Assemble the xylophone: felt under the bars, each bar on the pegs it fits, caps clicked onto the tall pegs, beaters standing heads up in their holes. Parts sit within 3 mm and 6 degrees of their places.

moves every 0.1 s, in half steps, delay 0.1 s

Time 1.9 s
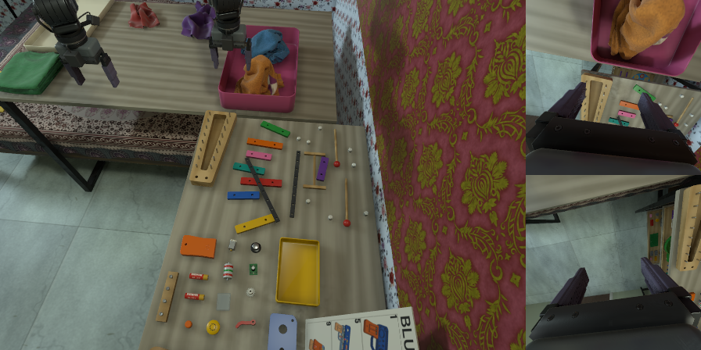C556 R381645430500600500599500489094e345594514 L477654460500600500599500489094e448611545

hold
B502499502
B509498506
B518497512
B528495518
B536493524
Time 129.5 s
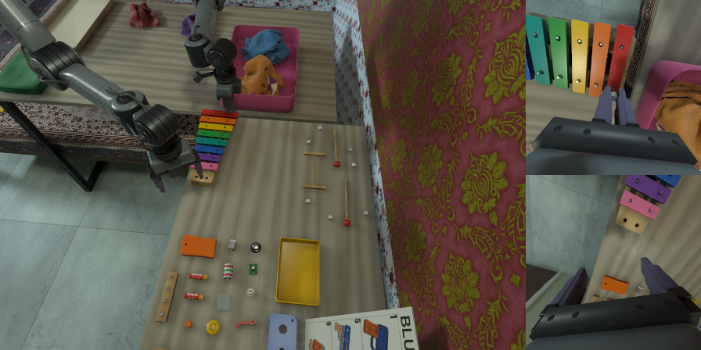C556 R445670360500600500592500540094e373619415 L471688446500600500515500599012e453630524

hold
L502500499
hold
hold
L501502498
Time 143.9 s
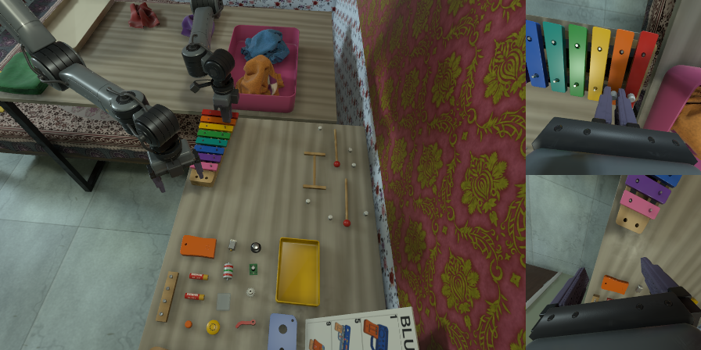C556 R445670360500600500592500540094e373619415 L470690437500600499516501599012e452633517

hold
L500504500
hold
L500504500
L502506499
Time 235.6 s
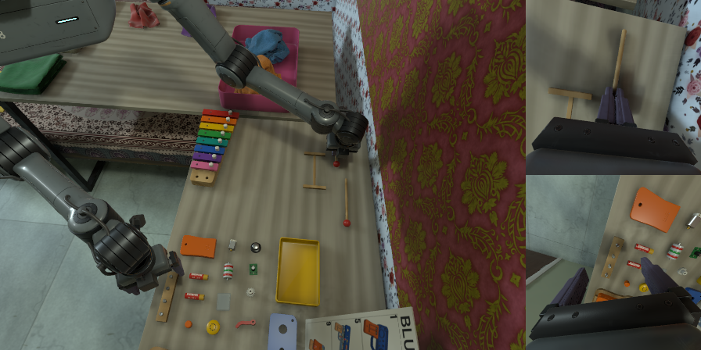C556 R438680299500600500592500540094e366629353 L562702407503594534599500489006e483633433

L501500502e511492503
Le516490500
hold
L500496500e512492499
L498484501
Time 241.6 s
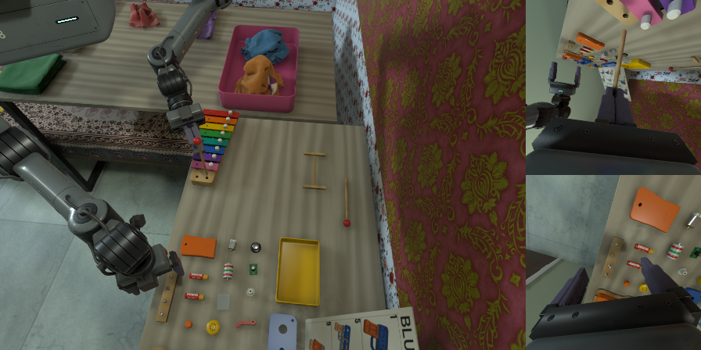C556 R438680299500600500592500540094e366629353 L456664380537538415592500540006e467610496

hold
hold
hold
L500504500
L500508500
L502510499
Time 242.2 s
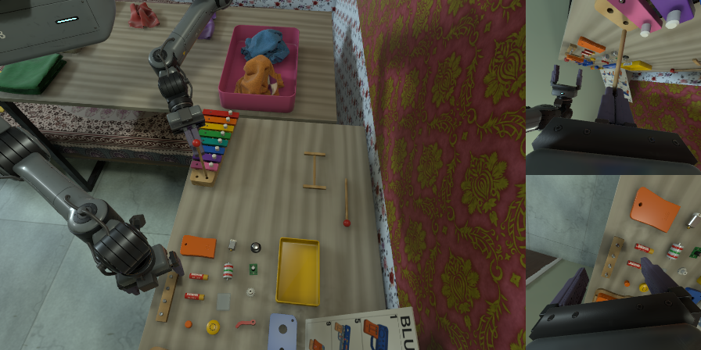C556 R438680299500600500592500540094e366629353 L456666380537538415592500540006e467611496

L502510499
L502508499
L500506500
L500506500
L500506500
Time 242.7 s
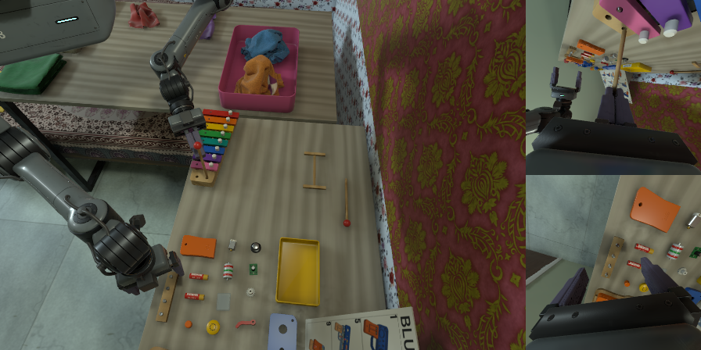C556 R438680299500600500592500540094e366629353 L457668380537538415592500540006e466611495

L500506500
L500508500
L500508500
L500506500
L500508500
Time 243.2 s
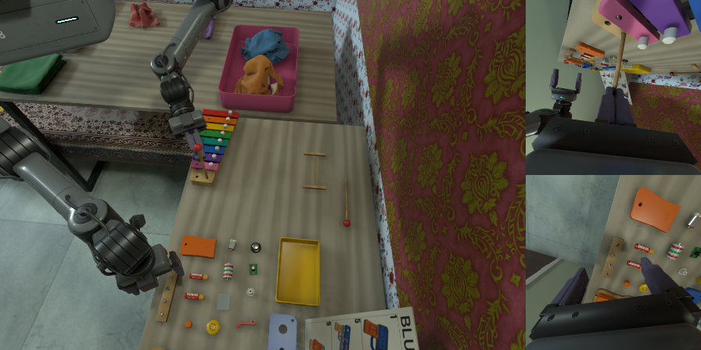C556 R438680299500600500592500540094e366629353 L457670380537538415592500540006e466612495

L500510500
L500508500
L500508500
L500508500
hold
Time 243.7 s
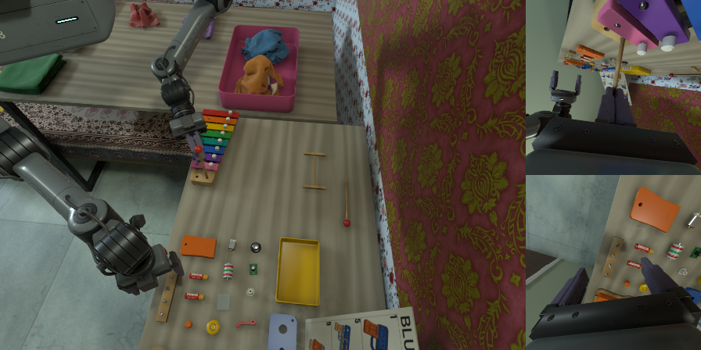C556 R438680299500600500592500540094e366629353 L457673380537538415592500540006e465613495

L500502500
L500502500
L500504500
Le507502496
L500502500
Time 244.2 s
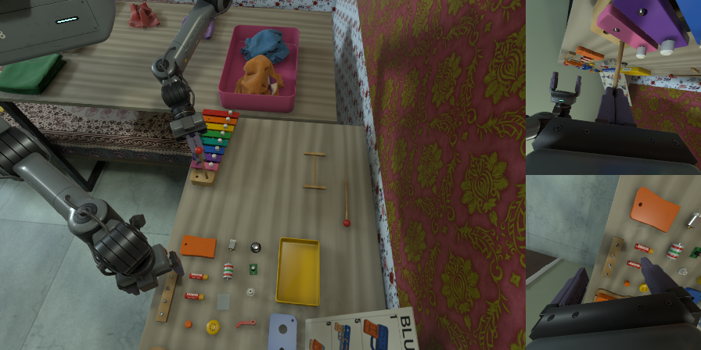C556 R438680299500600500592500540094e366629353 L457674380537538415592500540006e466613494

L500502500
L500502500
L500502500
L500502500
L500504500
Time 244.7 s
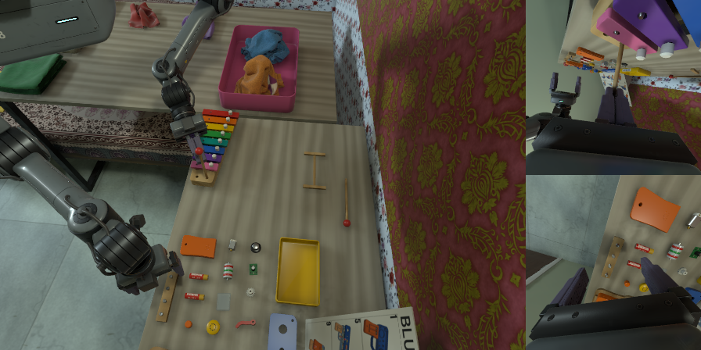C556 R438680299500600500592500540094e366629353 L457674380537538415592500540006e466614494

hold
L500502500
L500504500
L500500500
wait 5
L500500500500500500520
hold
hold
hold
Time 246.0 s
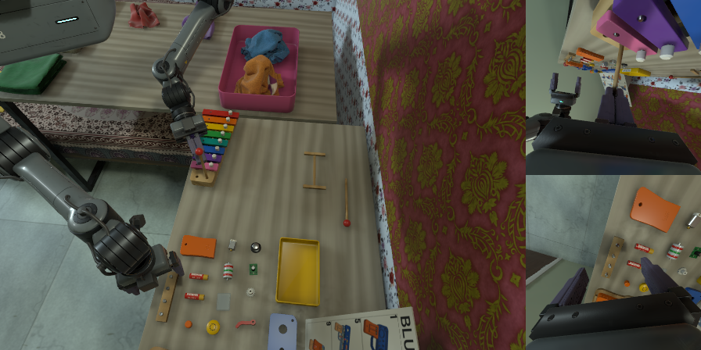C556 R438680299500600500592500540094e366629353 L456675380537538415592500540006e466614494

hold
hold
hold
hold
hold
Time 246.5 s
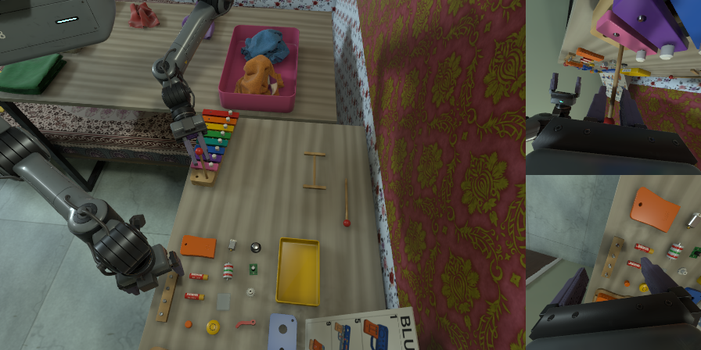C556 R438680299500600500592500540094e366629353 L456675380537538415592500540026e466614494

L499500502
L496498514
L491494525
L490488538500498500500
L494486545501494502500
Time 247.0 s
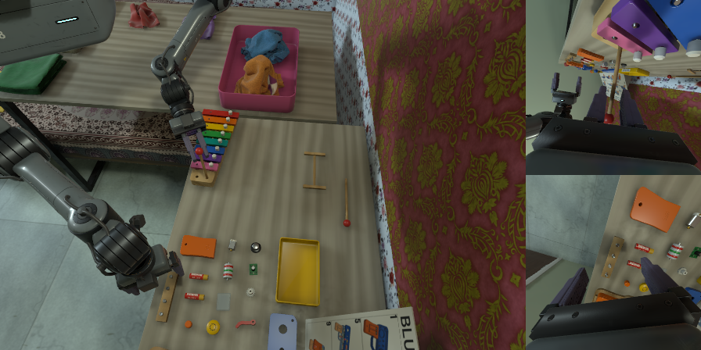C556 R438680298500600500592500540094e366629353 L455673385538538416591500541026e465611496

L521480540503484503500
L550476530505476503500
L568476520507470504500
L575478514508468506500
L578484503510472507500
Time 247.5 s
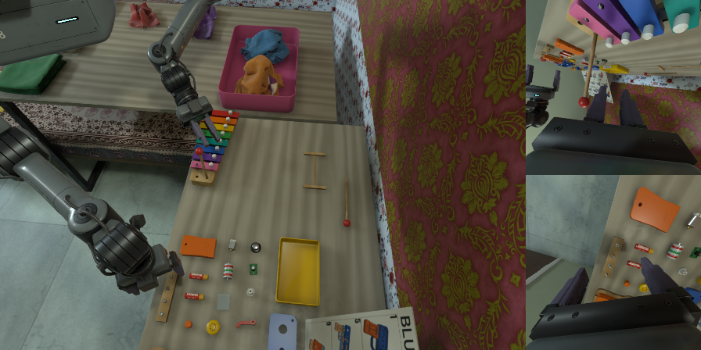C556 R438680299500600500592500540094e366629353 L468667393553544428580501560026e464606500

L582492496511476511500
L584494489512478513500e536506480
L586496486514478515500e542508474
L584496487514478515500e544504473
L582496489513478515500e552496471
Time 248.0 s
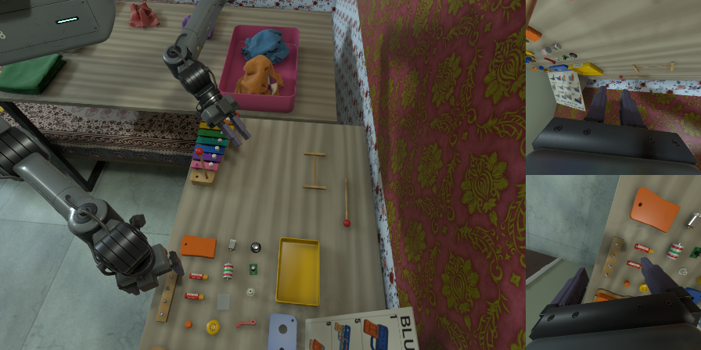C556 R438680298500600500592500540094e366629353 L491666391561559447565502576026e474607495

L583498491513480515500
L578500491514482515500
L559500490511490511500
L539504491509498510500
L527508492509502510500e553430489
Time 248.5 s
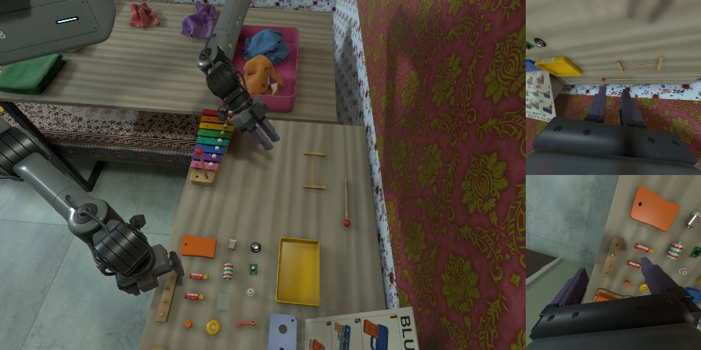C556 R438680298500600500592500540094e366629353 L509666388558572461555500584026e493595488

L523508492508504508503e524460497
L524508489508506508500e489502511
L523512492510508512500e475526513
L524514495510508512500e489526497
L524514495511508511503e514510477
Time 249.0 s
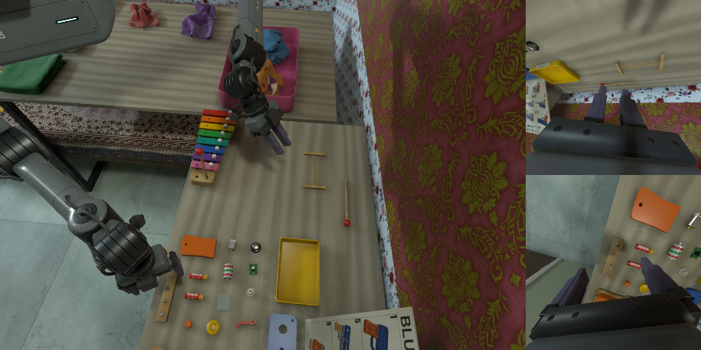C556 R438680299500600500592500540094e366629353 L517668385550579465559498580026e494593488

L530518488514512515503e534502459
L543522482517516518503e548498443
L551522482520518521496
L551522484520520521500
L551520484520518521500
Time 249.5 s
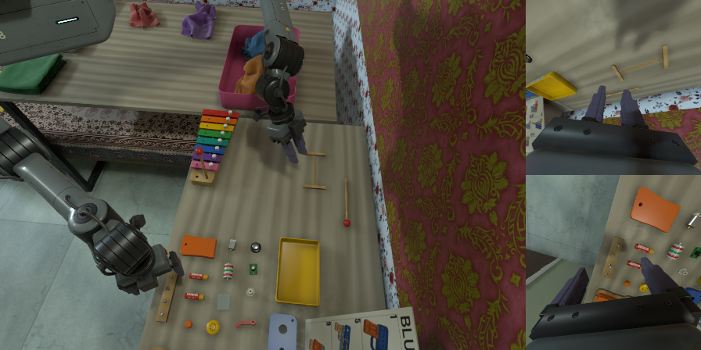C556 R438680298500600500592500540094e366629353 L529673381531591472571497570029e506592474

L550522484522518521506
L551520484520518519500
L551518482520518519500
L543518482519520517500
L536518482518522512500e510518418
